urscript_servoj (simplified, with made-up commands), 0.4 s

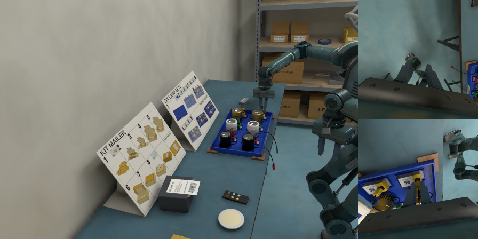R joints 86 62 -97 105 -88 70 -33, 453 -262 857, 5 21 -98, -97 26 0, 12. L joints 69 85 -55 132 -82 102 92, 310 335 979, 0 0 -100, 70 -71 0, 39. Torso joints 354. Base. Camera 656 1213 1605, 16 -87 -47, -99 -13 -10
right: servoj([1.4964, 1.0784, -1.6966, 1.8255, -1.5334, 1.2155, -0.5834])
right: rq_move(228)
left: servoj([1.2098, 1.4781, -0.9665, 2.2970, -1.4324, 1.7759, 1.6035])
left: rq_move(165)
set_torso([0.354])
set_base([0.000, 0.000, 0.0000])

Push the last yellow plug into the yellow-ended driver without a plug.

right: servoj([1.4782, 1.0733, -1.7029, 1.8157, -1.5439, 1.1971, -0.5882])
right: rq_move(254)
left: servoj([1.2101, 1.4742, -0.9667, 2.2946, -1.4332, 1.7782, 1.6046])
